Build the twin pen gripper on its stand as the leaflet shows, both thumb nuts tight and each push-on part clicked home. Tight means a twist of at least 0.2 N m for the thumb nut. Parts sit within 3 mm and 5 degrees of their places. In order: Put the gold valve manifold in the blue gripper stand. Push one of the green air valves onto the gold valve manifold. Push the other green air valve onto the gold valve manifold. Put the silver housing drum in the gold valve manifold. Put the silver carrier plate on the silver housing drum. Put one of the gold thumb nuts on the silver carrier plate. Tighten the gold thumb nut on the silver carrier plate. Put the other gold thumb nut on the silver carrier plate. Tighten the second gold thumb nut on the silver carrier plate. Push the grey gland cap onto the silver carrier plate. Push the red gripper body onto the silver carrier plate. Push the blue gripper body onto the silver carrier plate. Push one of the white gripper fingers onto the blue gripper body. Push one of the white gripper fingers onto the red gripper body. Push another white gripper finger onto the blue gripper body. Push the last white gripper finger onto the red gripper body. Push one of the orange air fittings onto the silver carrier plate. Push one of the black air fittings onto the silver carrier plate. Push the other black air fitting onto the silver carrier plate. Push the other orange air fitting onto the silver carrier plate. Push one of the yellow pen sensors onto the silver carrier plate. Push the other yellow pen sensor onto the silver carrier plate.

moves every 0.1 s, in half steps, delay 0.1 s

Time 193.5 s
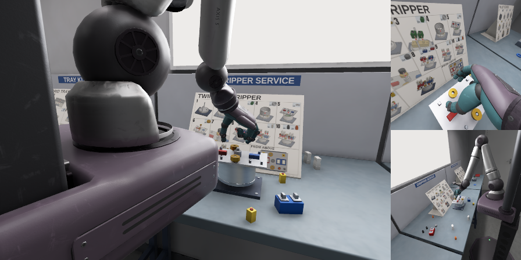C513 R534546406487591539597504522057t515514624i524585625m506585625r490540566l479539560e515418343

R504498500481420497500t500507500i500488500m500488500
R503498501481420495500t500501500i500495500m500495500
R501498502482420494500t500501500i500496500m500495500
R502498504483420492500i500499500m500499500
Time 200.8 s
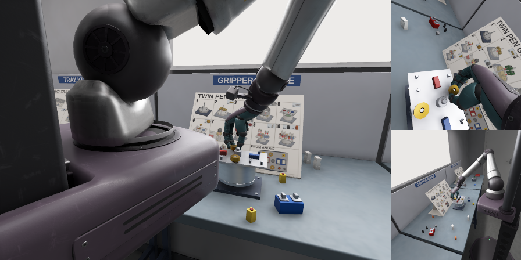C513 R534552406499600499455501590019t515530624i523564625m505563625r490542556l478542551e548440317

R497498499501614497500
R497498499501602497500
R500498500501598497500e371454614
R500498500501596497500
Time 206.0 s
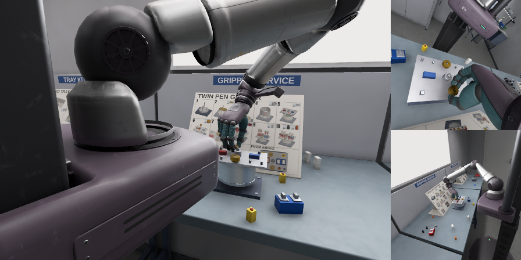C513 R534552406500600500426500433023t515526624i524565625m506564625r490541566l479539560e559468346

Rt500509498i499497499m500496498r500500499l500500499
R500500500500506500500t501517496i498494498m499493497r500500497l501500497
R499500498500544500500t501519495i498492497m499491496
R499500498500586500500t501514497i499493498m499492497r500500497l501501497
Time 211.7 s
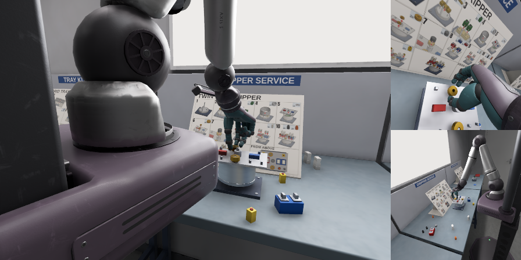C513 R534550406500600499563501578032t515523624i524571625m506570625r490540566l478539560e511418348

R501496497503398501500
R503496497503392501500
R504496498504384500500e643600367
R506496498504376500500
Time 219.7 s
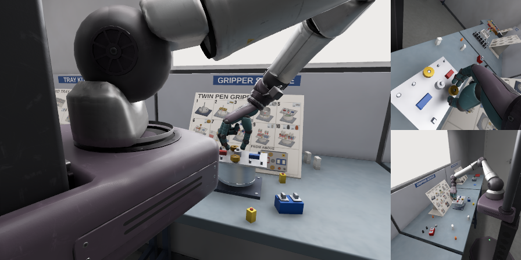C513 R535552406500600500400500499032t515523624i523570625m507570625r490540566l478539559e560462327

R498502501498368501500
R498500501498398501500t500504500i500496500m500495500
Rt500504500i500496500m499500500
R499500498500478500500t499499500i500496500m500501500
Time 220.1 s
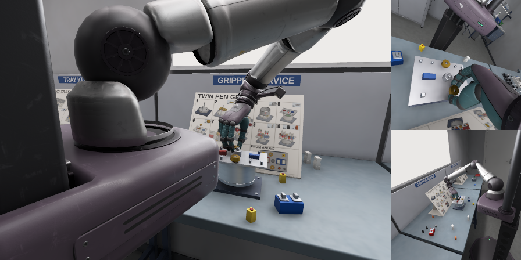C513 R535552406500600500425500434023t516527625i523566625m507565625r490540566l478539559e559467345

R499500498i500496500
Rt499504499i501500500m500498500
Rt501511497i500499499m500495498r500501498l501500499
Rt501512497i499497498m500495498r500500497l501500497
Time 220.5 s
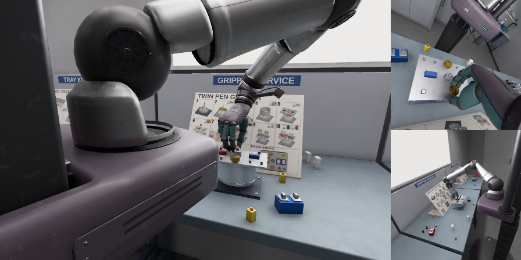C513 R535552406500600500428500431023t515527625i524564625m506566625r490540566l478539559e558467347

Rt500512497i499495498m500495498
R496498500t500513497i499494499m499494498r500500497l501500497
Rt501515496i499494499m499493498r500500497l500500498
Ri499493499l500500498
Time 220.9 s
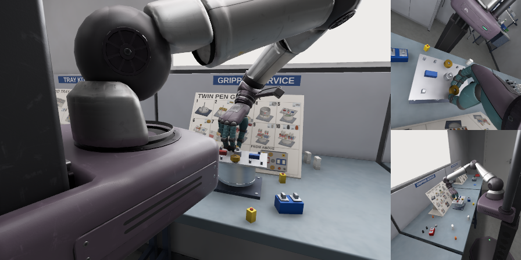C513 R535552406500600500428500431020t516529624i524563625m506565625r491540563l479539556e558467347

Rt501518495i499492498m500492497r500500497l500500498
Rt501520494i499491497m500491497l500501498
Rt501521493m500491496r499500497l500501498
R497500499500514500500r499501498l500501498
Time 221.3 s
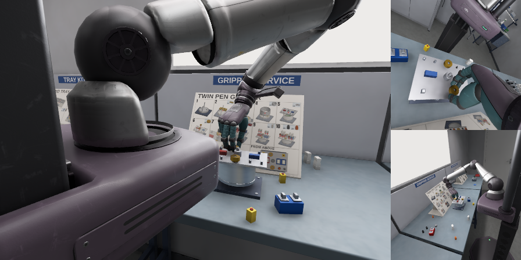C513 R535552406500600500428500431019t516529624i524563625m506564625r491540559l479540553e558467347

R497500499500552500500l500501498
R497500499500594500500r500501499
R497498499500622500500
R497498499500630500500i498491497r500501499l500501499e512474395
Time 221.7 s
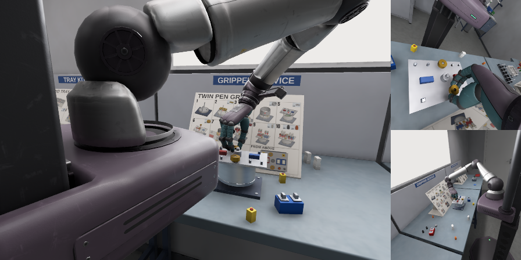C513 R534552406500600500413500450019t516530624i524563625m506564625r490541557l478541552e559466343

R497498499500632500500
R497498499503632501500
R497498499503632501500r500502499
R498498501503632501500
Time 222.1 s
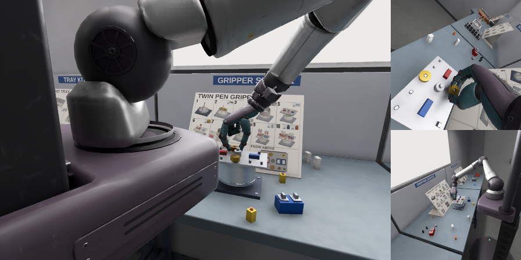C513 R534552406500600499406501535019t516529624i524563625m506564625r490542556l478542551e560460325

R498498501502632499500
R498500501502632499500
R496500502502632499500
R498500501502630499500
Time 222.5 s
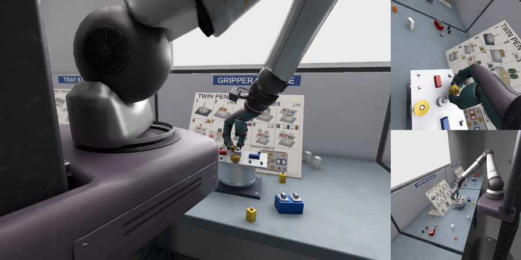C513 R534553406500600499458501591019t515529624i524562625m506564625r490543556l478542551e551445316

R498500501502622499500
R501500502501614497500
R503498501499606498500e368434628
R503498501499604498500
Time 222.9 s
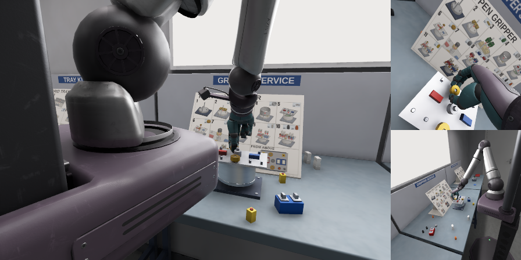C513 R534553406499600500529500596018t514530624i524562624m506565625r490543556l478542551e532426332

R502498499499602498500
R502498499498600496500e394486593
R502498499498598496500
R504498498499602498500t502518494i499494498m500491497e452510560
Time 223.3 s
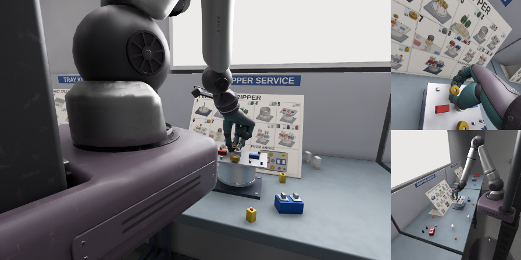C513 R534553406499600501573500568019t515530624i524562624m506565625r490543556l478542551e511420351

R504498498499610498500t502521493i498493498
R501498497498620501500
R499500498498626501500
R498500496498630501500e529544553
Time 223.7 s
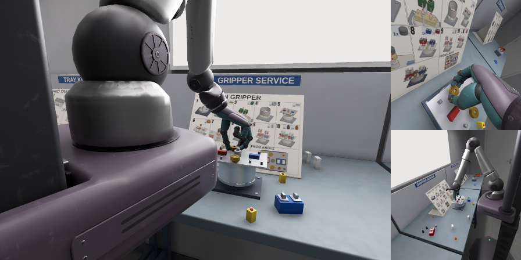C513 R534552406500600501600500501019t516529624i523562625m507564625r490543556l478542551e505422361

R498500496498630501500
R498500496499616503500t501513496i499495498m499495498
R497500497499576503500t500502500i500499500m500499500
R497500497499536503500t499498500i500502500m500502500
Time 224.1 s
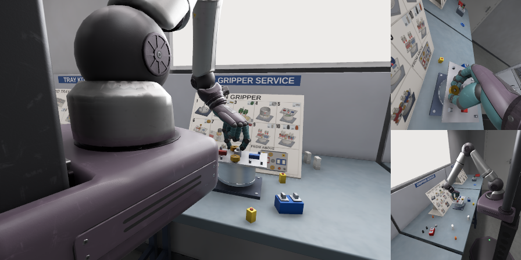C513 R535552406501600500575500434020t516529624i523563625m507564625r490543556l478542551e510429369

Rt499496500i500503500m501504500
Rt499495500i500505500m500505500r500499501l500499501
R501500502i500505500r500499502
Ri500504500r500498506l501498505
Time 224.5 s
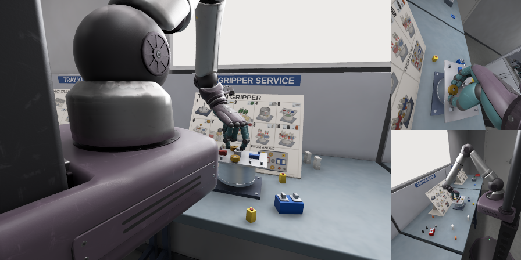C513 R534552406500600500569500427029t516524625i523568625m507569625r490543556l478542551e511431371

Ri500502500r500499504l500499504
Rr500499507l501498506
Rr500499505
Rl501499504
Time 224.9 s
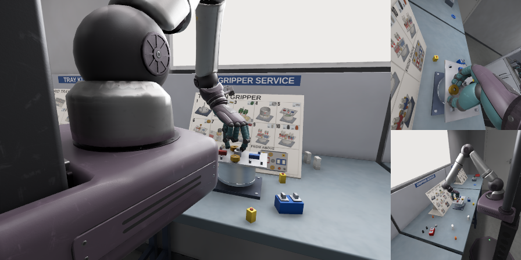C513 R534553406500600500569500427032t515523625i523570625m507570625r490541562l478540556e511431371

R501498497t500501500
Rr500500501
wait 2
R501498497500458500500
R503496497502414499500
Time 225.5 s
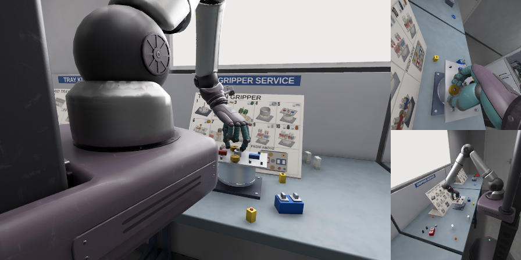C513 R534552406500600500569500428032t516524625i524570625m507570625r490540566l479539560e511431371

R501494497502378499500
R500494496502368499500
R499494498500366500500
R499494498500368500500
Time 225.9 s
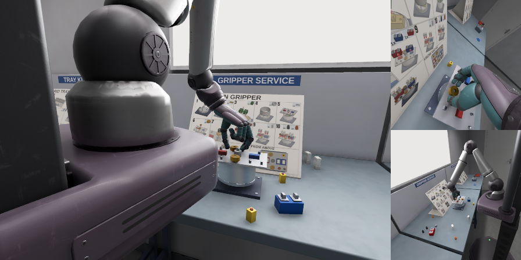C513 R535552406500600500595500468032t516524625i524570625m507570625r490540566l479539560e508425364

R497494497500376500500e508472438
R497496493500384500500e538482431
R497496493500390500500e562494426
R499496494500394500500e581504415
